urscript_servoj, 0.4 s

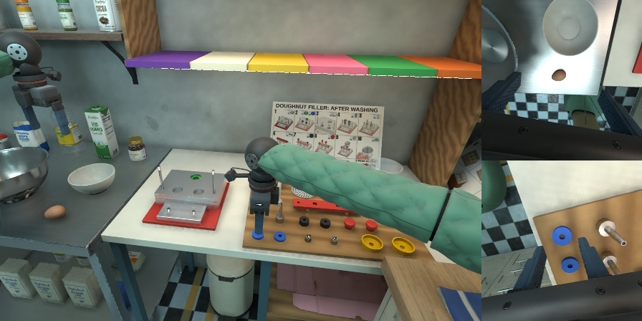R joints 89 47 -93 113 87 -87 -35, 714 -172 65, 0 0 -100, 98 19 0, 47. L joints 94 71 -76 111 -82 106 -139, 674 459 270, 0 0 -100, 0 -100 0, 110. Torso joints 626. Base. Camera 202 -290 551, 83 28 -49, 32 -95 1
servoj([1.5514, 0.8227, -1.6188, 1.9682, 1.5263, -1.5108, -0.6156]) # right
rq_move(146) # right
servoj([1.6412, 1.2410, -1.3235, 1.9341, -1.4397, 1.8508, -2.4270]) # left
rq_move(0) # left
set_torso([0.626])
set_base([0.000, 0.000, 0.0000])

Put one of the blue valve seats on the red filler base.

servoj([1.5439, 0.8237, -1.6219, 1.9660, 1.5180, -1.5040, -0.6169]) # right
servoj([1.6415, 1.2405, -1.3235, 1.9346, -1.4396, 1.8514, -2.4260]) # left
set_base([0.000, 0.000, 0.0001])
